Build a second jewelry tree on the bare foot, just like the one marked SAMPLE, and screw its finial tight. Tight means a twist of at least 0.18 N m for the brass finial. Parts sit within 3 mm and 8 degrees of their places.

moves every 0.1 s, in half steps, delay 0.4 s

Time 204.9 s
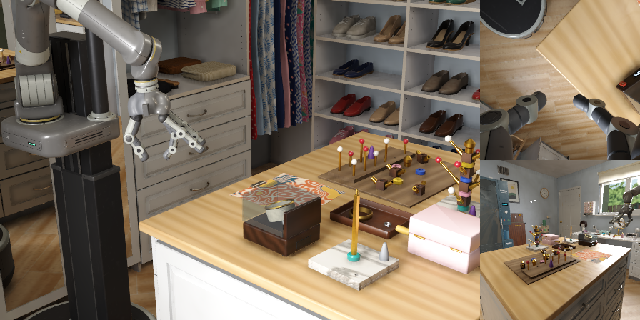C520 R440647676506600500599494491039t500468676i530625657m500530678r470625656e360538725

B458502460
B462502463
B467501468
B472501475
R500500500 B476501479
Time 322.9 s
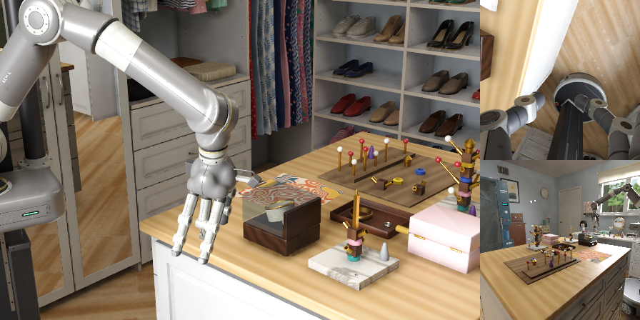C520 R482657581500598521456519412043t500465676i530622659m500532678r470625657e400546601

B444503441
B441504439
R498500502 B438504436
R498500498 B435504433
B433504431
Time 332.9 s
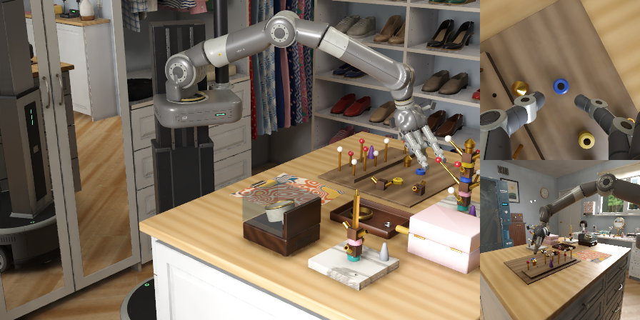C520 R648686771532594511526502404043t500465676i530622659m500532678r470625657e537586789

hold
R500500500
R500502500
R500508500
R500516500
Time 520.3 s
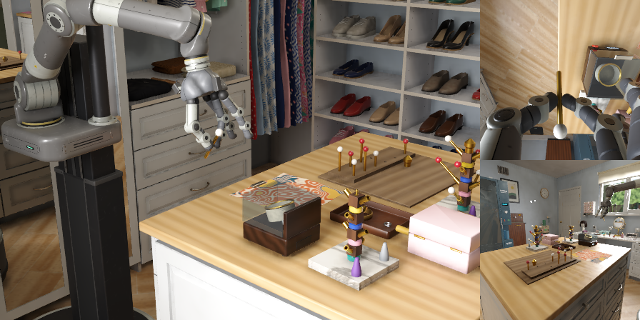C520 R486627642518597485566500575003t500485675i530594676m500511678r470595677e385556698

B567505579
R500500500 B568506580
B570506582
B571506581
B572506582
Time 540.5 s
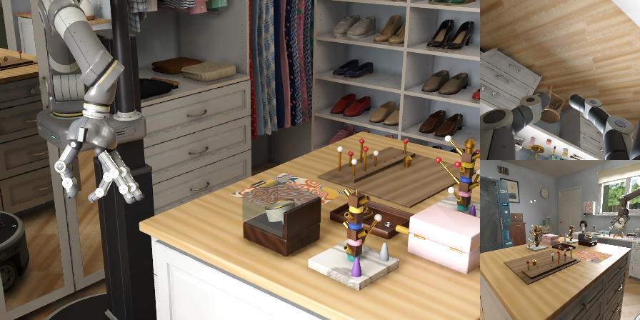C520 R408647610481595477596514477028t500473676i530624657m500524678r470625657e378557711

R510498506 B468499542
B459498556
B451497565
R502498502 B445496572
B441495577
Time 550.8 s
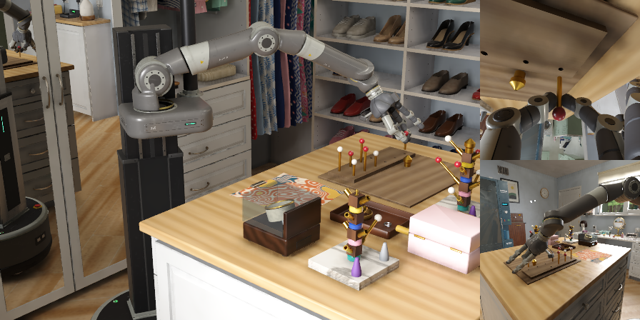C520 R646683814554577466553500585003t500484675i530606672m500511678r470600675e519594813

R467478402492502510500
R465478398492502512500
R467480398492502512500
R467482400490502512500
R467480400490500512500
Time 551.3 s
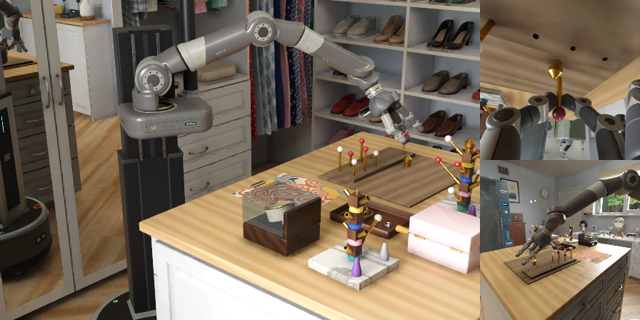C520 R639678792549578461553509585003t500484675i530606671m500511678r470599675e516582804

R467480398490500512500
R465482396490502512500
R467482398490502512500
R467482400490502512500
R467482400490502512500
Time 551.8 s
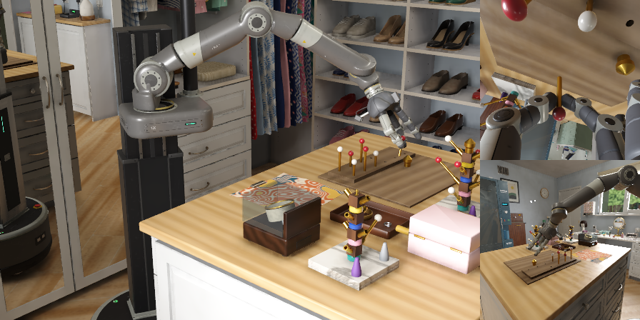C520 R628672761539579453551524583003t500484675i530606671m500511678r470599675e513574792

R467482400490502512500e490494458
R467482398490500512500
R467482398490500512500
R467482398488502512500
R467484400488502512500
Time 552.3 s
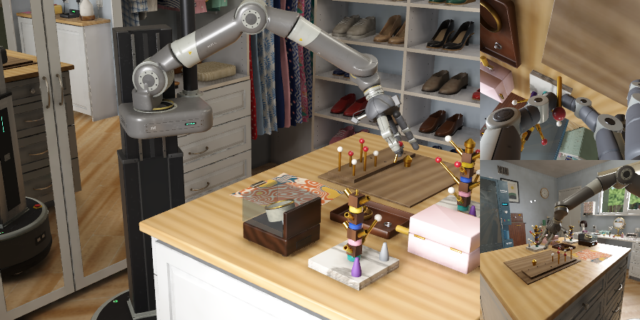C520 R620668735531578446549536580003t500484675i530606671m500511678r470599675e510571781

R467486400490502512500
R465484396490502512500
R465482398490500512500
R467484400490500512500
R467484398488500510500
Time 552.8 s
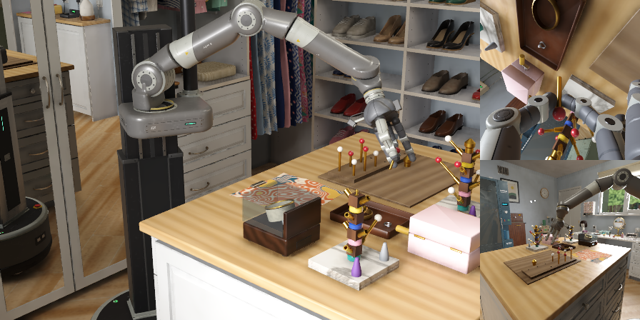C520 R610663704521575438544550575003t500484675i530606671m500511678r470599675e508572772

R465486398488500510500
R465486400490502510500
R465486400490502510500
R463490400490500510500
R463490400490500510500
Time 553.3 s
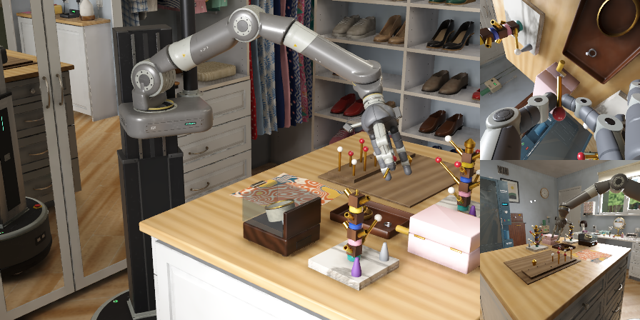C520 R601659678513571431538561570003t500484675i530606671m500511678r470599675e506575762

R463490400490500510500
R463494402492500510500
R463500412492500508500
R464506428492500506500
R474510454
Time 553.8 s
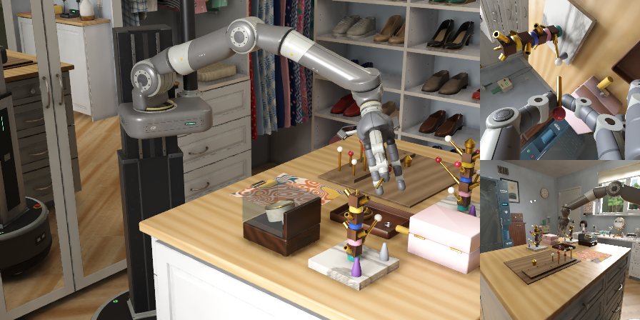C520 R591656650506566425532570564003t500484675i530606671m500511678r470599675e505584751

R482512476
R490508492
hold
hold
hold
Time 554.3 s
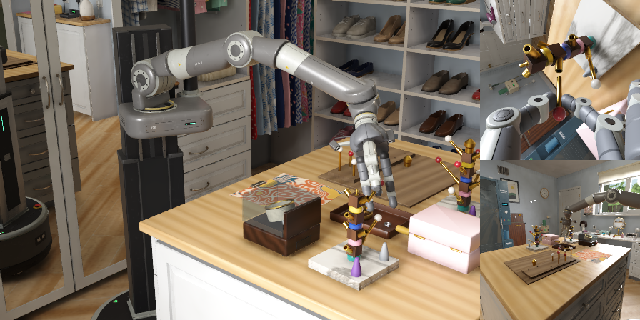C520 R583658633502563422528574561003t500484675i530606671m500511678r470599675e504590744

R502500496500506502500
R504500492502510502500
R502506494502508502500
R494506494
R492504496
R494502496
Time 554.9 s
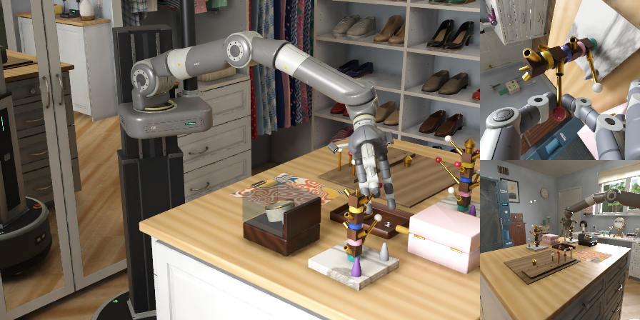C520 R582658632500563422530574560003t500484675i530606671m500511678r470599675e505595743

R496504496
R496504496
hold
hold
hold
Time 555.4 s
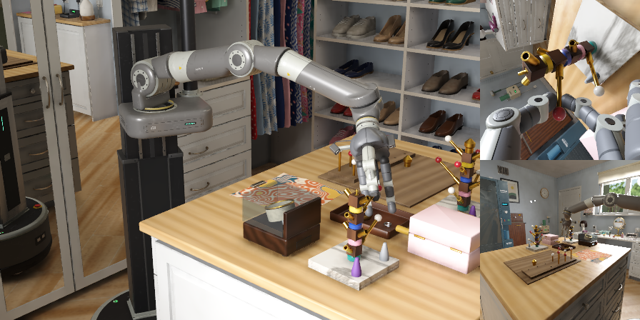C520 R582659631498563422531574560003t500484675i530606671m500511678r470599675e505597742

R494502498500496498500
R488506496498494498500
R484508494498492498500
R484512494498492496500
R488508494498494496500
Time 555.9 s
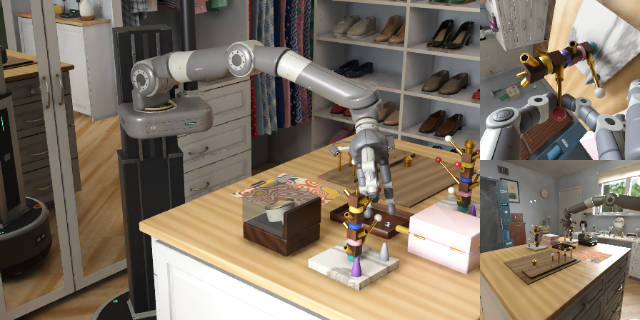C520 R581660631498563422530574560003t500484675i530606671m500511678r470599675e504595742

R492506498500494498500
hold
hold
R498502498
hold
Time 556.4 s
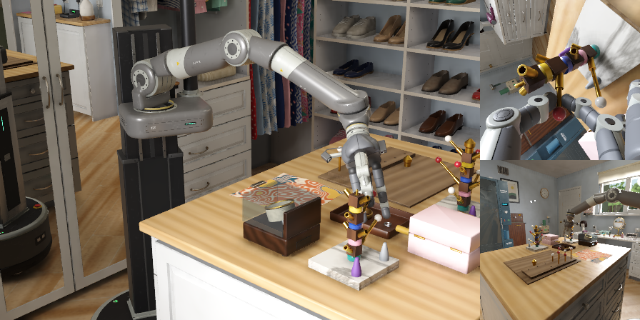C520 R578662629506561421528575560003t500484675i530606671m500511678r470599675e501587742

Rt500505498i500501499m500493498
Rt500502499m500498499
Rt500499500i500501500m500501500
Rt500497500i500502499m500502500
Rt500496500m500503500
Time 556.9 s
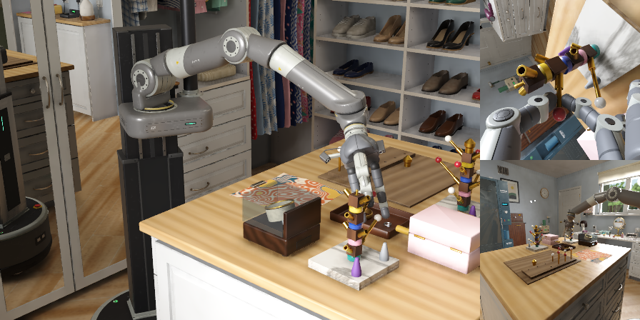C520 R578662629506562421528574561003t500484675i530606672m500511678r470599675e501587742

Rt500495500m500504500
Rt500491500i500509494m500511500r500512492
Ri500512491r500518488
Ri500510493r500519487
Ri500508493r500515489
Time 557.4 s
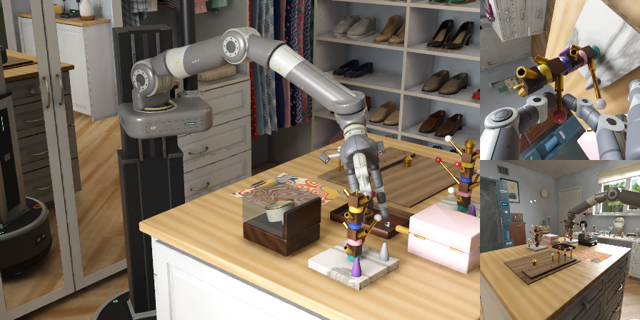C520 R577663629506562422528574561010t500481675i530606671m500514678r470599675e501587742

Ri500508493r500509493
Ri500507494m500501500r500506495
Ri500506495
hold
hold
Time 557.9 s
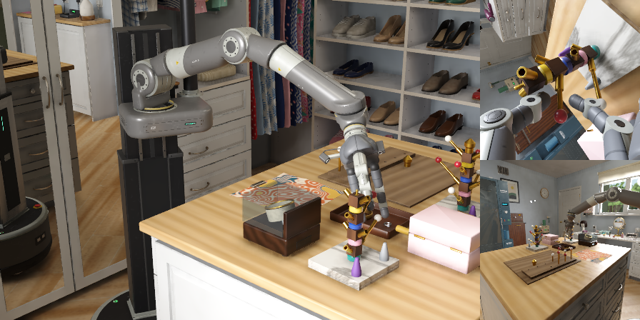C520 R578663629506562422528574561027t500474675i530619662m500524678r470621660e501587742

R508492508
R516482516
R518474530
R516472544
R508470564
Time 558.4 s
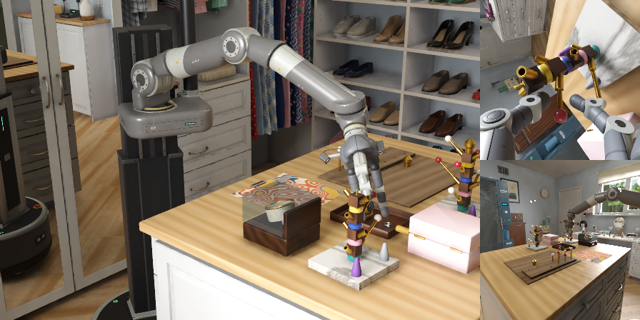C520 R578662629506562422528574561028t500473675i530625657m500525678r470624657e501587742

R499474586
R493478598504506500500
R491484602510510500500
R489490602516514498500
R489492602520518498500e486464526
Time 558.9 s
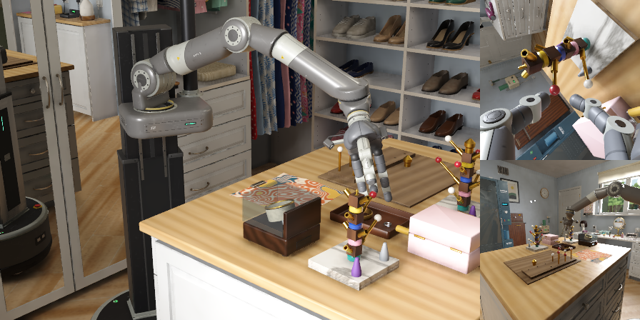C520 R581655644506562421528574561028t500473675i530625657m500525678r470624657e502576752

R491496604522520498500
R495500602524520496500
R499502604526520496500
R499502604526522496500
R501506602526522496500
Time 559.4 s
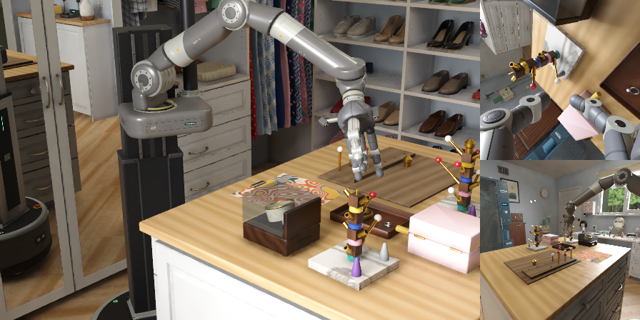C520 R579652673499572430538565566028t500473675i530625657m500525678r470624657e499564762

R507508602526522498500
R511510602528522498500
R513512602528522496500
R515514600528522496500
R521514600528522496500
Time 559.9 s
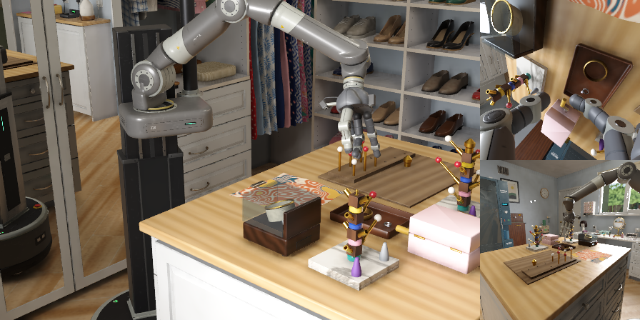C520 R579654705490587452555545570028t500473675i530625657m500525678r470624657e498560768

R525518598528522496500
R527520598528522496500
R531520596526522494500
R535522594526522494500
R539522592524520496500
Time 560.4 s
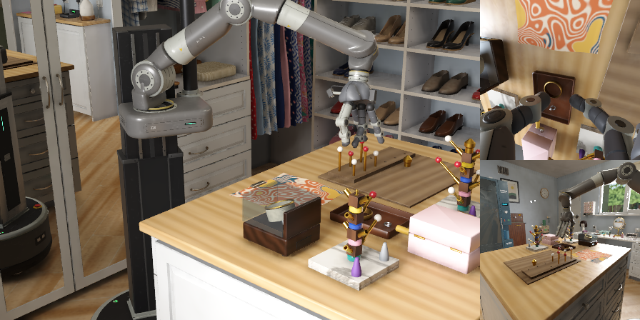C520 R584658733486596477570526566028t500473675i530625657m500525678r470624657e501563770

R541526590524518496500
R545528586524518496500
R546528578522518494500
R542526562518514494500
R534524546514510496500
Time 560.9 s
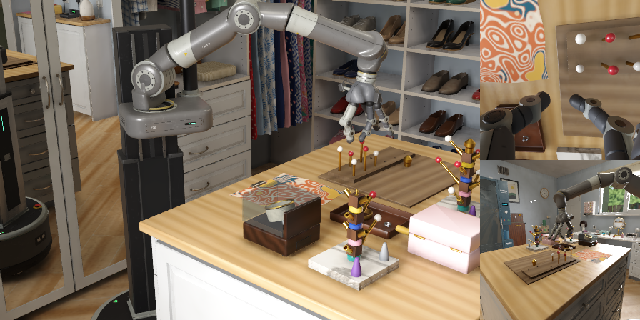C520 R594663757488599500582511557028t500473675i530625657m500525678r470624657e507571772

R520522524508506498500
R508518508
R502510500
hold
hold
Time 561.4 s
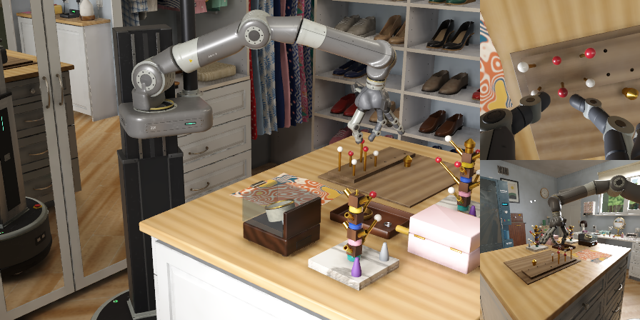C520 R604671773491598515588501547028t500473675i530625657m500525678r470624657e514582773

hold
R498514500502500498500
R498530500
R498540500
R500542500500500498500
R498536500
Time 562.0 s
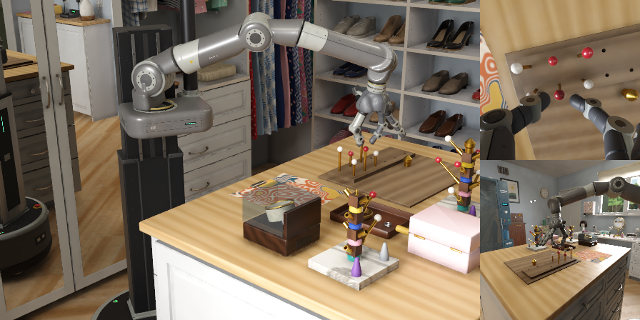C520 R604673773492598515588500548028t500473675i530625657m500525678r470624657e514582772

R498524500
R500510500
hold
hold
Rt500504500m500495500
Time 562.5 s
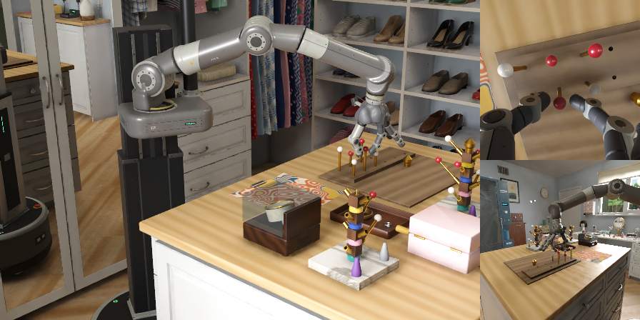C520 R603683773492598516588499547028t500473675i530625657m500525678r470624657e515585771

R500500500
Rm500495500
Rt500504500m500495500
Rt500504500m500495500
Rm500495500
Rt500504501m500495500
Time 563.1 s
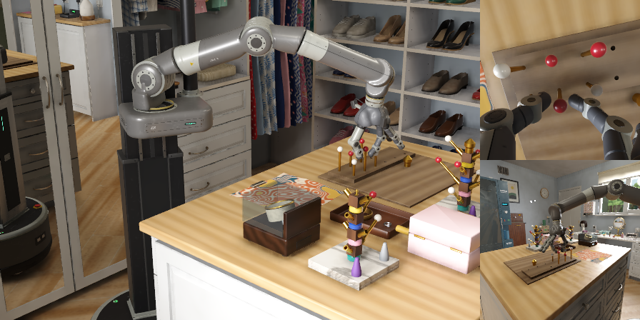C520 R604683773493598516588499547021t500476675i530625657m500521678r470624657e515586771

Rt500504501m500495500
Rt500504500m500495500
Rt500505500m500495500
Rt500503500m500499500
Rt500503499i500499501m500495498r500499500
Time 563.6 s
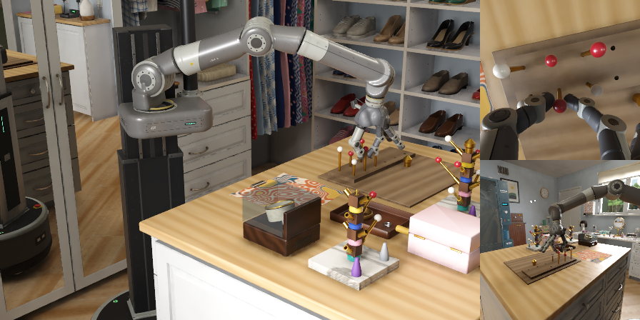C520 R604683773493598516588499547009t500481676i530625657m500514678r470624657e515586771

Rt500505497i500495504m500491495r500496503
Rt500507496i500493506m500487494r500493506
R500494500i500493506r500492506
R500482500t500508497i500492506r500492506
R498470500i500492506r500492506
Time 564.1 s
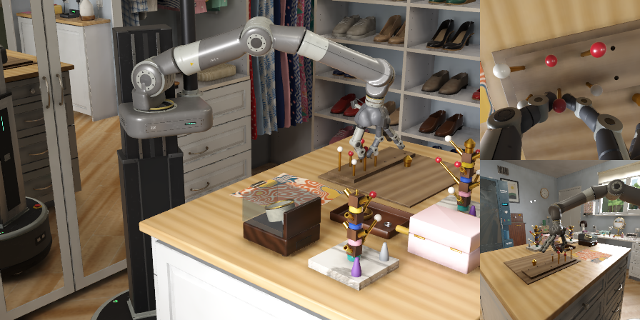C520 R604683773493598516588499547004t500484676i530624658m500511678r470622659e515586771

R498464500i500492506r500492505
R500470500i500492505r500492505
Ri500492505r500492505
Ri500493504r500492505
Ri500493504r500492505
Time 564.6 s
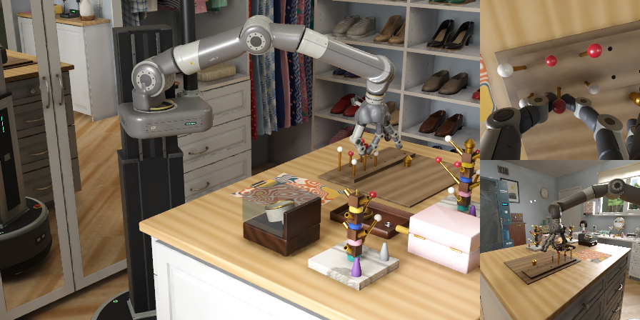C520 R603678773493598516588499548003t500484675i530612667m500511678r470611667e514583772

Ri500494503r500492504
R496494494
R490486482498500498500i500496502
R482476464496500494500i500496502r500497501
R472470444492500492500
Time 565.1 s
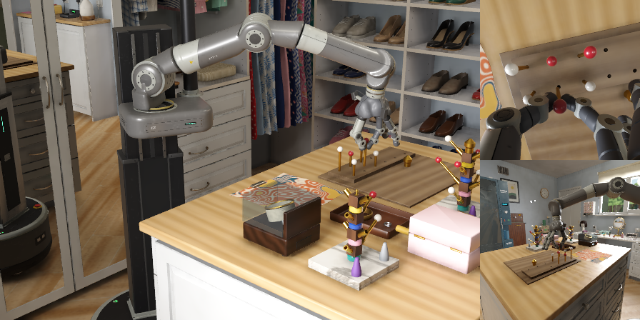C520 R604676773493598516588499547003t500485675i530601674m500511678r470599674e514583772

R464468426490500490500
R461468418490500490500
R459470412488500490500
R457472410486500488500
R457474410486500488500
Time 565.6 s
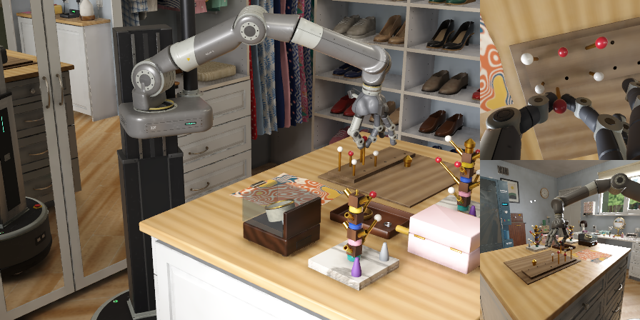C520 R598670761499599510588496548003t500485675i530596676m500511678r470595676e506571767

R455476410486500488500
R457480408486500486500
R457482408486502486500
R455482406486502486500
R457484408484500486500
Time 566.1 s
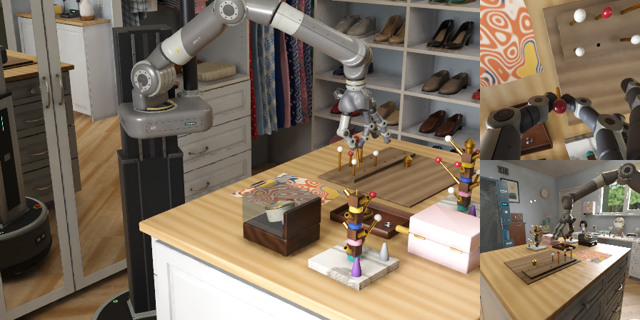C520 R587663735510599498587492548003t500485675i530596676m500511678r470594676e491556761

R457486408484500486500
R457488408486500486500
R457490406486500486500
R457494406484500486500
R457494406484500486500
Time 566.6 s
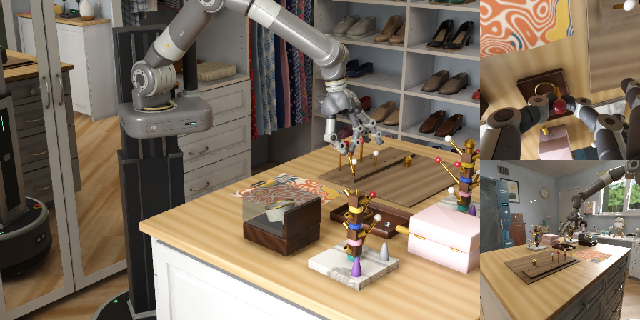C520 R577658712523596486586487549003t500485675i530596676m500511678r470594676e478548756

R457496406486500486500
R459500406486500486500
R459502406486500488500
R461504406486502488500
R461506406486500486500
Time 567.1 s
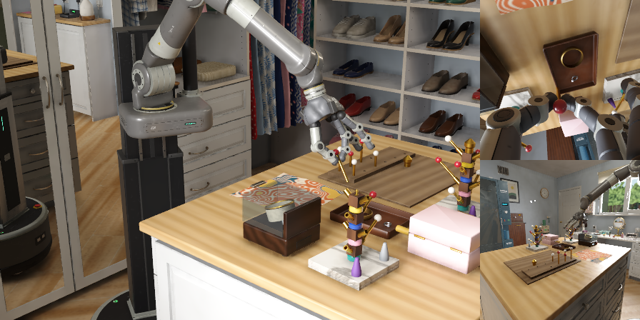C520 R565656685535590473584482551003t500485675i530596676m500511678r470594676e467545749

R463510406486500486500
R467516404488500488500
R477520414488500490500
R486522428490500490500
R498520450494500492500
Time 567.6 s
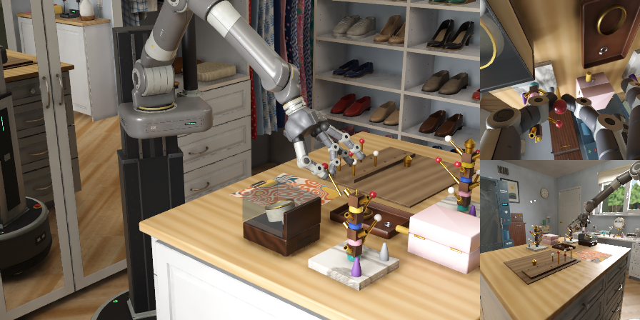C520 R554657659546581463582479554003t500485675i530596676m500511678r470594676e458549738

R506518470496500496500
R510512486
hold
hold
hold
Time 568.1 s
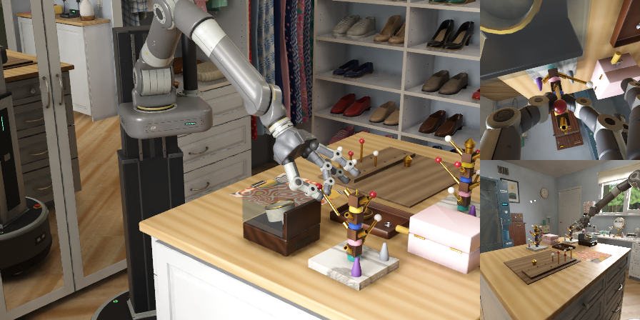C520 R551662639552574457580476555003t500485675i530596676m500511678r470594676e454559726

hold
R502502500498502498500
R504502500498504496500
R504502498
R504504496
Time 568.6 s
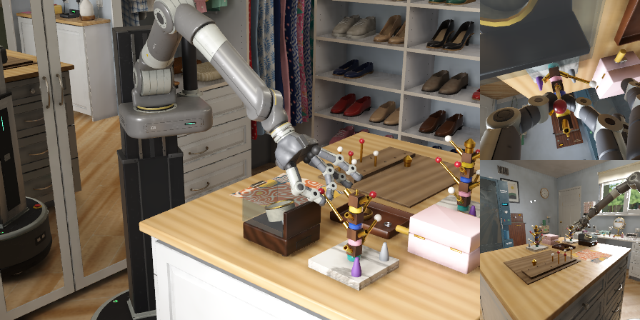C520 R552664638552573456580477556003t500485675i530596676m500511678r470594676e455560725

R504504496
R504504496
R502504496
R502504496
hold
